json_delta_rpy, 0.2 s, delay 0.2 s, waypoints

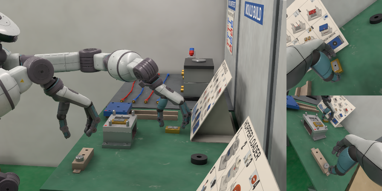R 541 -505 930, 1 1 -100, 96 26 1, 49, tips 21 23 153, 34 92 154, 9 92 155. L 926 -202 841, 1 0 -100, -95 31 -1, 71, tips 21 -13 154, 34 -104 155, 9 -104 154. Camera 598 -1798 1381, 12 96 -25, 99 -13 -1

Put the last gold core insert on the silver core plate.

{"right": {"position": {"x": 0.4, "y": 0.0, "z": 0.0}, "rotation": {"roll": -0.2, "pitch": 0.2, "yaw": 0.5}, "thumb": {"thumb_x": -0.2, "thumb_y": 0.1, "thumb_z": 0.0}, "index": {"index_x": 0.0, "index_y": -0.2, "index_z": 0.0}, "middle": {"middle_x": 0.0, "middle_y": 0.3, "middle_z": -0.8}}, "left": {"position": {"x": 0.1, "y": 0.0, "z": -15.6}, "rotation": {"roll": -0.1, "pitch": -0.4, "yaw": 0.0}, "grip": 0.60, "thumb": {"thumb_x": 0.0, "thumb_y": 1.1, "thumb_z": 0.0}, "index": {"index_x": 0.0, "index_y": 0.4, "index_z": 0.0}, "middle": {"middle_x": 0.0, "middle_y": -0.8, "middle_z": 0.2}}}
